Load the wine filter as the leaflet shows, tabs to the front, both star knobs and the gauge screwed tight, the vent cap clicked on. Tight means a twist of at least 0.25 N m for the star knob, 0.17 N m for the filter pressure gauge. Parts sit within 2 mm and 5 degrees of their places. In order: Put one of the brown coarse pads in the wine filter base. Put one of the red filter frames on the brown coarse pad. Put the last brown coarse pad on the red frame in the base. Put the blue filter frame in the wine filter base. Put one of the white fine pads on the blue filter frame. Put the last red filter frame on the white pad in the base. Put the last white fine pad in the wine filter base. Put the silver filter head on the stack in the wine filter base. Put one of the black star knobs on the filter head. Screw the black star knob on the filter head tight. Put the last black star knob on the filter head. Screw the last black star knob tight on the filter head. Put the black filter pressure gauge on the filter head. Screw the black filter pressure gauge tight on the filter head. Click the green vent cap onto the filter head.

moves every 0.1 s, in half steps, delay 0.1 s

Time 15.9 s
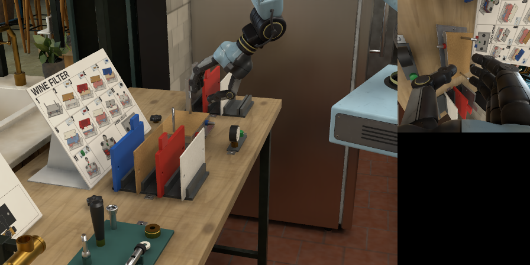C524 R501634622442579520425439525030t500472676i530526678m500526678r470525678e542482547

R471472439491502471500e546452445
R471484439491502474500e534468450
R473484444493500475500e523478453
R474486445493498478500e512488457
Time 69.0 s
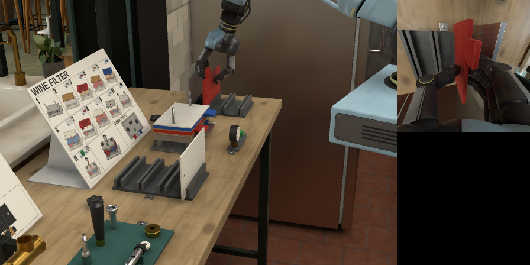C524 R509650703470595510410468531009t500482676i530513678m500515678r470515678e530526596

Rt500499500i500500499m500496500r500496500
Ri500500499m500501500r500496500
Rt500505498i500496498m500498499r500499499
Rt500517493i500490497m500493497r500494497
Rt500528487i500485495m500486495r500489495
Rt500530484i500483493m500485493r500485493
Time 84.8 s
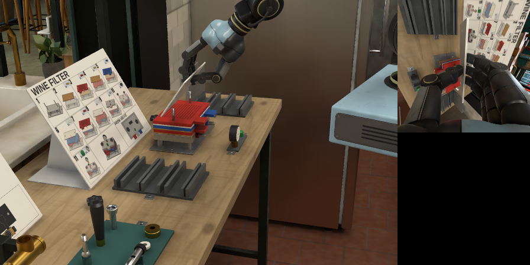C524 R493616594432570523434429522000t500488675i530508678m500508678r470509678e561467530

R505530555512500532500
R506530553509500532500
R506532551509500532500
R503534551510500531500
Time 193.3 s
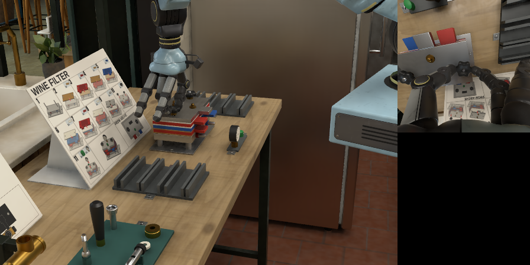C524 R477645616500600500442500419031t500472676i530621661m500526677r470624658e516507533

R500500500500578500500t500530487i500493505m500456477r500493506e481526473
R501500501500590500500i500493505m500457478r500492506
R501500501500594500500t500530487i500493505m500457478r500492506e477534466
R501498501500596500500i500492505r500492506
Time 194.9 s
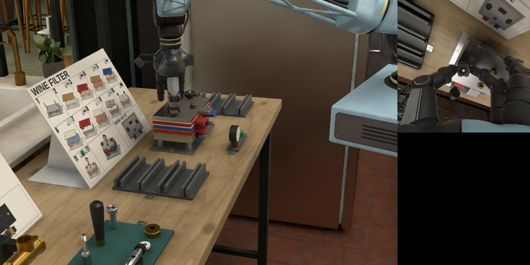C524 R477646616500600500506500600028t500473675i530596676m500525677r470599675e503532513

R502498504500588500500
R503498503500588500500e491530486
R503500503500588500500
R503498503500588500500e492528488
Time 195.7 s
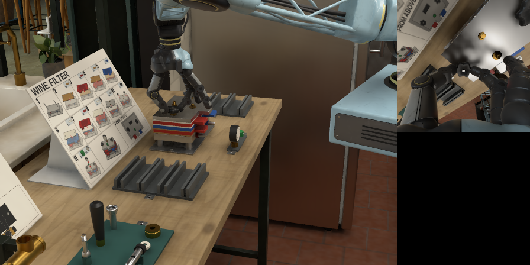C524 R477646616500600500597500526028t500473675i530596676m500524677r470599675e500543508

R503498503500588500500
R503500503500588500500e495524490
R503498503500588500500
R503498503501588499500e495526490
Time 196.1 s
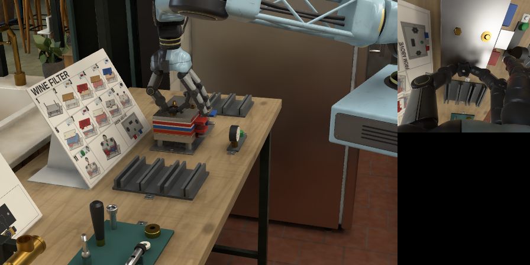C524 R477646616500600500594500465028t500473675i530596676m500524677r470599675e499548506

R503500503500588500500
R504498501501586501500e497520492
R503498503500584500500
R503500503500578500500e497518495
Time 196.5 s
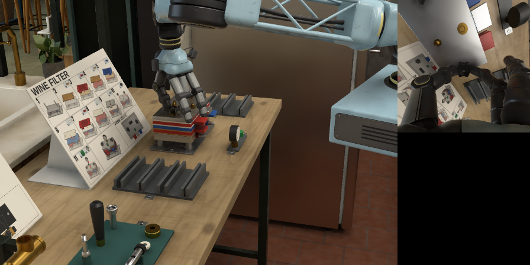C524 R477646616500600500556500417028t500473675i530596676m500525677r470599675e498552505

R503500503500558500500
R504498501500528500500
hold
hold
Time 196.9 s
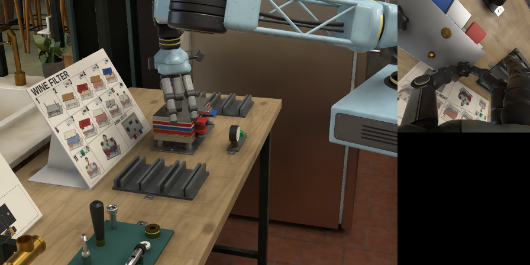C524 R477646616500600500533500406029t500473675i530596676m500525677r470599675e498553505

Rt500521492m500468486
Rt500506498m500490497
Rt500499500m500500501
Rm500501500
hold
Rt500500499m500500499
Rt500497500m500502500
R500500500t500492500i500511495m500507500r500510494
R500500500t500490500i500517491m500510500r500515491
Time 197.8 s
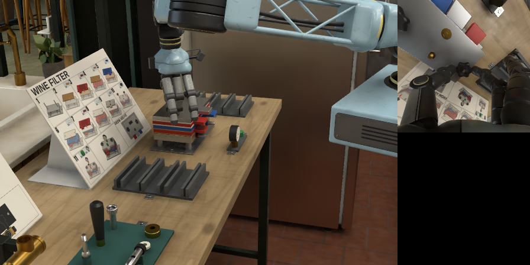C524 R477646616500600500533500406035t500469675i530596676m500528678r470599675e498553505

Rt500494500i500517490m500507500r500519487
Ri500515490m500503500r500516488
Ri500513490r500510492
R500500500500494500500t500500501i500510492r500509492
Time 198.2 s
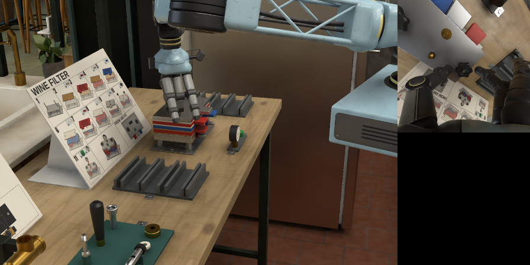C524 R477646616500600500533500406050t500462675i530617664m500536678r470617664e498553505

R500500500500466500500i500505495r500505496e501498496
R501500501500438500500i500504496r500503497
R501500501500420500500i500505496e503486503
R501498501500414500500
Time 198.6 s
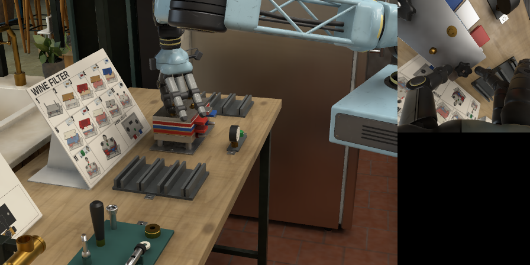C524 R477646616500600500559500419050t500462676i530620661m500536678r470624658e498551506

R500500500500412500500e503484503
R500498500500412500500i500501499
R500500500500412500500e503482505
R500500500500410500500
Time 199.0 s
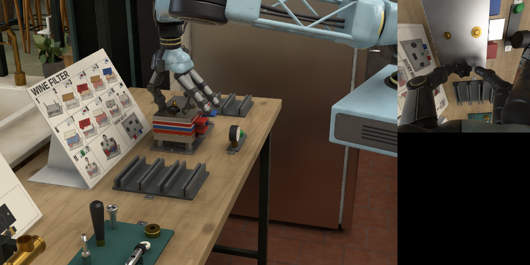C524 R477646616500600500595500469050t500462676i530625657m500536678r470624657e499547507

R500500500500410500500e505482507
R500498500500412500500
R501500501500412500500e505480507
R500500500500412500500
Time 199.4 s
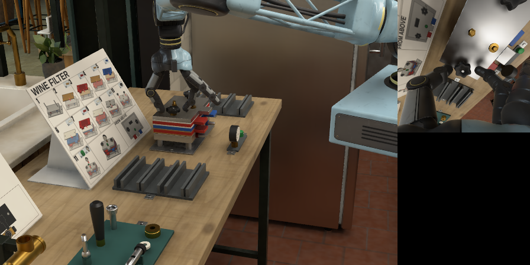C524 R477646616500600500595500531050t500462676i530625657m500536678r470624657e500542508

R501500501500412500500e505478510
R500498500500412500500
R501498501500412500500e508476509
R499498501500412500500
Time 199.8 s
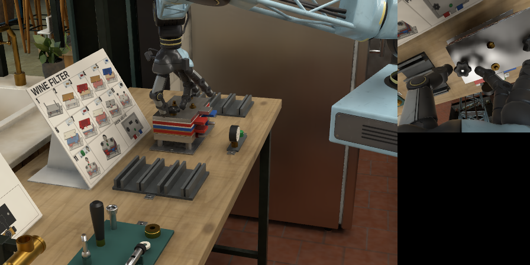C524 R477646617499600500558500581050t500462676i530625657m500536678r470624657e502537511

R500500500500412500500e508476509
R497500500500412500500
R501500499500412500500e508476512
R500500500500412500500
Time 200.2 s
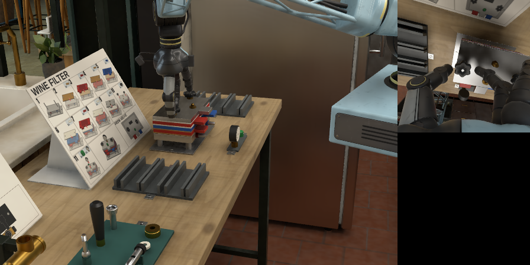C524 R477646616499600500499500600050t500462676i530625657m500536678r470624657e503531513

R500500500500412500500
R500498500500410500500e512470516
R500498500500408500500
R500500500501408499500e512472516
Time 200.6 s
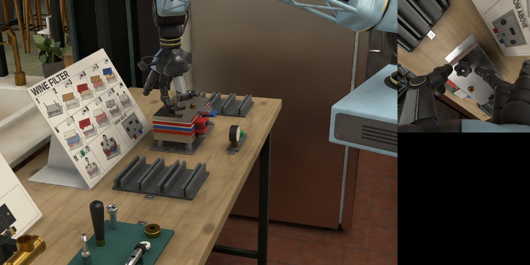C524 R477646617499600500440500580050t500462676i530625657m500536678r470624657e506525517

R500498500501408499500
R501500499500408500500e514470518
R499498499500410500500
R500500500500410500500e514472523
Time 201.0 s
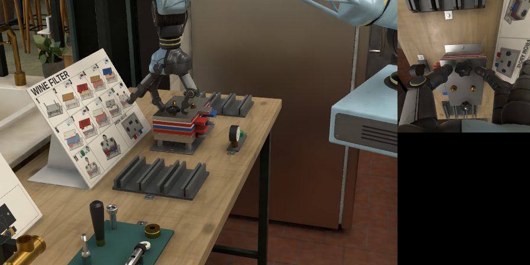C524 R477646616499600500403499526050t500462676i530625657m500536678r470624657e509519521

R499500499500408500500
R501500499499406499500e517470529
R500498500500406500500
R500500500500410500500e519472527
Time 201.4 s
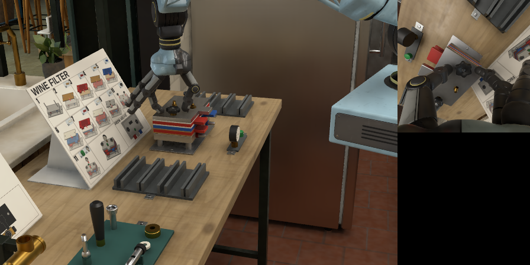C524 R477646616500600500408500461050t500462676i530625657m500536678r470624657e513512527

R501498501500420500500
R501498499500450500500
R500498500500480500500
hold
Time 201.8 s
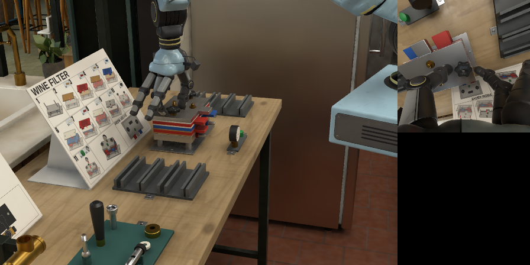C524 R477645616499600500435500424050t500462676i530625657m500536678r470624657e515508531

hold
Rt500502500
Rt500505500m500496501
Rt500505500
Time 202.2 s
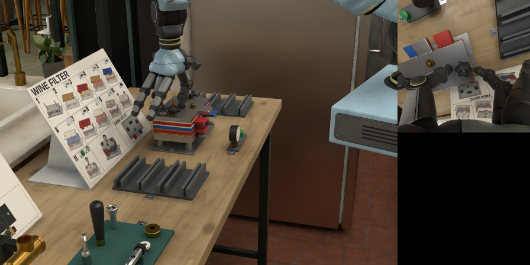C524 R477646616500600500435500424048t500464676i530625657m500535678r470624657e515508531

Rt500506500m500495500
Rt500506500m500494500
Rt500506500m500494500
Rt500505500m500495500
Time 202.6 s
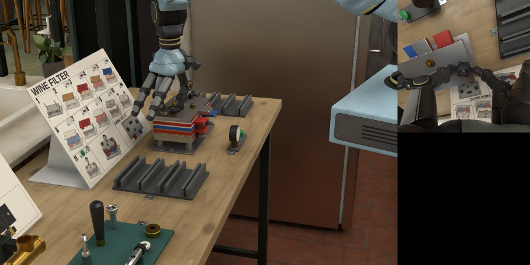C524 R477646616500600500435500424035t500470676i530625657m500529678r470624657e515508531

Rt500501500m500494500
Rt500501499m500498499
Rt500512496i500497503m500483494r500497503
Rt500524491i500493506m500467485r500493506
R500500500t500532486i500493506m500455476
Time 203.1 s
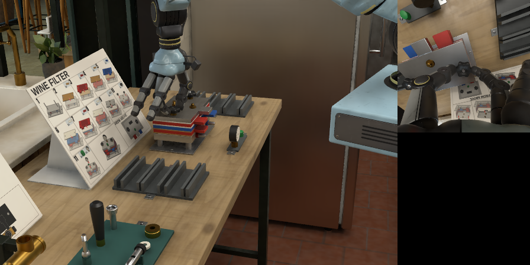C524 R477646616500600500435500424030t500472676i530622659m500525678r470622659e515508531

R500498500500504500500i500492506m500456477r500492506
R500498500500528500500i500492506m500456477r500492506
R500498500500558500500i500492506r500492506e484522475
R500498500500580500500i500492505r500492505
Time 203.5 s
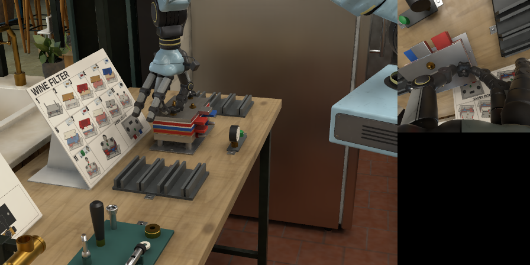C524 R477646616500600500422500438028t500473675i530613667m500525677r470613667e514510529

R500498500500592500500i500492505r500492505e478534467
R499498501500594500500i500492505r500492505
R499498501501594499500i500492505r500492505e480534469
R499498501503592500500r500493504e481534470
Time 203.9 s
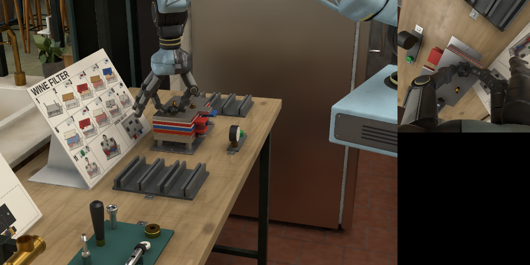C524 R477646616500600500400500498028t500473675i530603673m500525677r470603673e510517523

R500498503501592501500
R500498503500592500500e484534475
R500498503500592500500r500498501
R500498503500592500500e484536475
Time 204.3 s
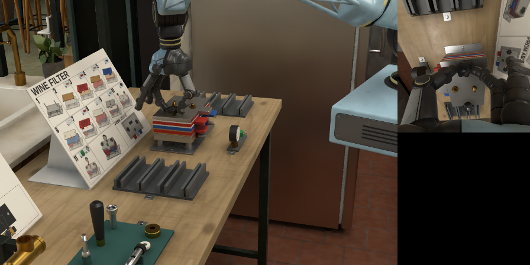C524 R477646616500600500420500559028t500473675i530600675m500525677r470599675e507523518

R500498503500592500500
R502498504500592500500e486534480
R502498504500590500500
R502498504500590500500e489530482
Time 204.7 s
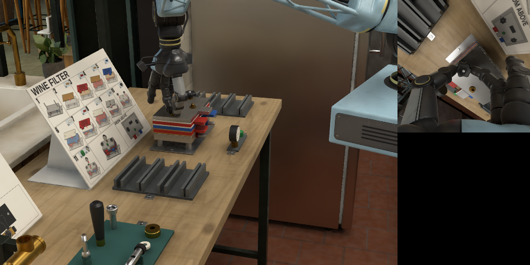C524 R477646616499600500472500596028t500473675i530600675m500525677r470598675e504530514

R502498504500590500500
R503498503501590499500e489532485
R503498503500588500500
R503498503500588500500e491530486
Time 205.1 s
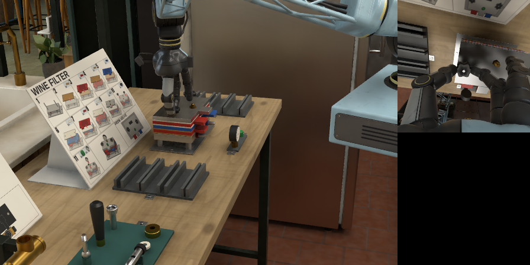C524 R477646616500600500534500594028t500473675i530600675m500525677r470598675e502536511

R504498504500588500500
R503498503500590500500e492530488
R503498503500590500500
R503498503500588500500e494526489
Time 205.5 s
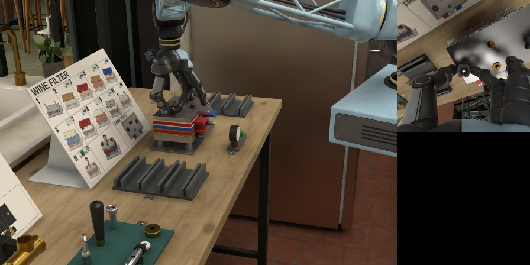C524 R477646616500600500583500556028t500473675i530600675m500525677r470598675e500541509

R504498501500588500500
R504498501500590500500e494524492
R504498501500590500500
R504498501500588500500e494528492
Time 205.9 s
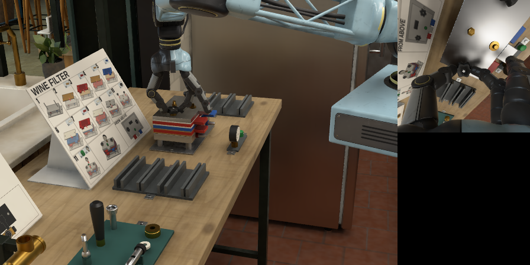C524 R477646616500600500600500496028t500473675i530600675m500525677r470598675e499546507

R504498501500588500500
R504498501500588500500e496522496
R504498501500590500500
R503498500500590500500e497520495
